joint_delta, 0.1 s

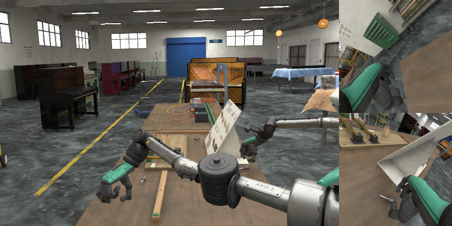R joints 115 56 -112 70 81 -48 48, 693 -405 888, 6 15 -99, 91 -41 0, 15, tips 17 26 106, 17 68 107, 6 43 74, -10 40 66, -22 39 60. L joints 101 10 -73 24 37 -92 66, 723 301 924, -16 9 -98, -51 -86 0, 16, tips 17 -25 106, 17 -68 107, 6 -44 74, -10 -40 66, -22 -39 60. Torso joints 180. Base. Camera -44 790 1376, 71 -68 -18, -69 -72 -2

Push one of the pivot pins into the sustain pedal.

R488499503491507515483500t500500500i500500500m500500500r500500500l500500500 L500496500493500504498501t500500501i500500500m500500500r500500500l500500500
